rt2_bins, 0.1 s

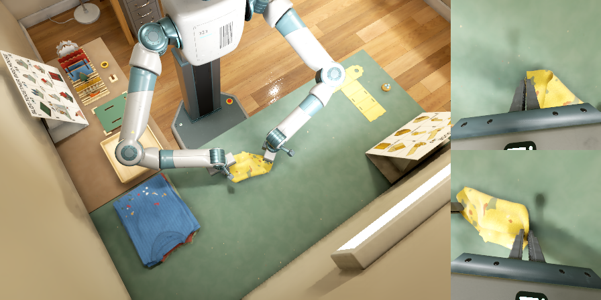R 525 -170 26, 0 18 -98, -2 -98 -18, 12. L 566 49 18, -1 0 -100, 63 -77 -1, 5. Base. Camera 897 -388 1452, -31 18 -94, 48 88 1

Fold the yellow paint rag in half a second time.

0 128 128 128 128 128 128 242 129 127 128 128 129 129 246 128 128 128
